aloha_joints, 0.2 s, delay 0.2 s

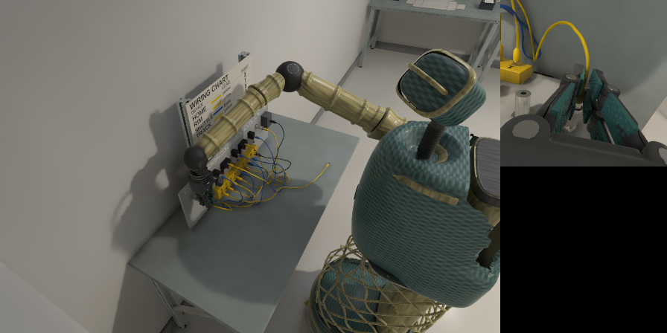R joints 113 1 68 82 -62 -74 77, 717 243 187, -2 0 -100, 7 100 0, 10. Torso joints 600. Base. Camera 192 824 1109, 35 -63 -70, -89 -44 -5
[1.967, 0.010, 1.194, 1.429, -1.087, -1.297, 1.338, 0.09, 0.600, 0.000, 0.000, 0.000]

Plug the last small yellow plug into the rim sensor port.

[1.967, 0.009, 1.195, 1.429, -1.086, -1.298, 1.339, 0.24, 0.600, 0.000, 0.000, 0.000]
